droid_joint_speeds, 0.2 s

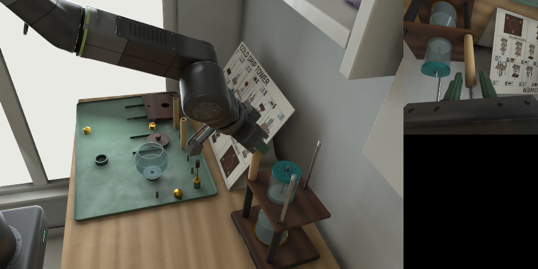R joints -3 29 83 22 31 -33, 670 15 267, 60 23 -76, -36 93 0, 32. Torso joints 511. Base. Camera 416 -498 734, 19 76 -62, 97 -22 3

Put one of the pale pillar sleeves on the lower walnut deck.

[0.00, 0.00, 0.00, 0.00, 0.00, 0.00, 0.71, 0.000, 0.000, 0.000, 0.00]
